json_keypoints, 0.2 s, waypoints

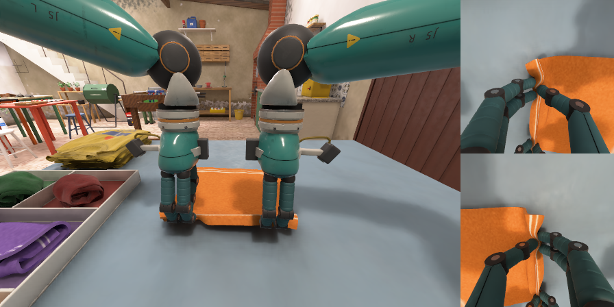R 413 -68 39, -10 1 -100, -99 8 10, 0, tips 0 -7 143, 12 9 145, -12 9 145. L 426 78 36, -10 1 -99, 99 -8 -11, 0, tips 0 8 143, 12 -10 145, -12 -8 145. Base. Head 0 24. Camera 200 0 250, 91 0 -41, 0 -100 0
{"right": {"points": [424.5, -69.3, 158.1, 422.8, -69.1, 37.7, 402.9, -67.6, 39.7], "thumb": [0.0, -7.5, 142.9], "index": [11.5, 8.6, 145.3], "middle": [-11.5, 9.3, 145.4]}, "left": {"points": [438.5, 76.1, 155.7, 435.9, 76.7, 35.3, 416.1, 78.3, 37.4], "thumb": [0.0, 7.9, 142.8], "index": [11.5, -10.0, 144.8], "middle": [-11.5, -8.2, 145.2]}, "base": [0.0, 0.0, 0.000], "head": [0.000, 0.422]}

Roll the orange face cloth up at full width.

{"right": {"points": [440.3, -71.3, 161.7, 434.5, -71.2, 41.4, 414.5, -69.6, 44.1], "thumb": [0.0, -4.6, 141.8], "index": [11.5, 4.7, 144.2], "middle": [-11.5, 6.8, 144.0]}, "left": {"points": [453.3, 74.1, 161.3, 446.5, 74.7, 41.0, 426.7, 76.3, 43.8], "thumb": [0.0, 5.3, 141.8], "index": [11.5, -6.0, 143.8], "middle": [-11.5, -6.3, 144.1]}, "base": [0.0, -0.1, 0.000]}
